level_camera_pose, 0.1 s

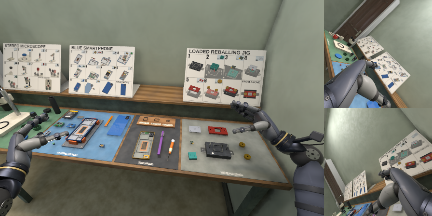R 270 318 419, -96 6 27, 22 -42 88, 96, tips 15 -12 123, 21 106 124, 4 106 125, -13 107 122, -28 104 102. L -349 302 348, 50 -1 87, 86 14 -49, 96, tips 15 12 123, 23 -106 124, 6 -106 125, -10 -40 66, -21 -39 60. Base. Camera 1325, 0 56 83, 100 0 0
R567579355404506527522458588096t500500500i500500500m500500500r500500500l500500500 L413576337550499587586514451096t500500500i500500500m500500500r500500500l500500500 B500500500

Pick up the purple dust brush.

B505500500
